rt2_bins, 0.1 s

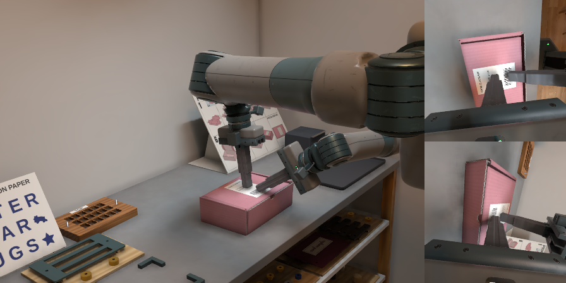R 597 -93 88, 82 8 -56, 56 5 83, 0. L 646 -87 89, -12 -1 -99, -99 -10 12, 0. Base. Camera -241 964 646, 66 -69 -30, -73 -69 -4

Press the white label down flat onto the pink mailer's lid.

0 129 118 140 127 135 128 225 124 139 141 128 130 127 225 128 128 128
